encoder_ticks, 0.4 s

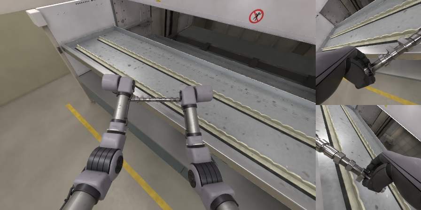R joints 48 -11 65 -12 -71 4, 734 -179 133, 11 -1 -99, 99 0 11, 19, tips 15 30 124, 22 62 125, 5 67 125, -12 63 121, -31 63 109. L joints 59 -9 50 -8 -79 5, 732 181 133, -11 0 -99, -99 1 11, 29, tips 15 -26 124, 22 -69 125, 5 -70 125, -12 -66 122, -32 -66 109. Torso joints 513. Base. Head 0 51. Camera 236 0 700, 63 0 -78, 0 -100 0
2600,1927,2791,1917,1241,2098,19,15,30,124,22,62,125,5,67,125,-12,63,121,-31,63,109,2715,1946,2620,1962,1151,2107,29,15,-26,124,22,-69,125,5,-70,125,-12,-66,122,-32,-66,109,513,0,0,2048,2047,2629

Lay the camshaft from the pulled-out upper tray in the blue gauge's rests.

2604,1928,2791,1918,1240,2099,4,17,62,110,21,49,121,5,57,121,-12,58,120,-33,61,109,2724,1946,2610,1960,1153,2111,14,19,-58,112,21,-51,120,5,-61,121,-13,-62,121,-34,-65,109,514,-49,52,2215,2046,2631
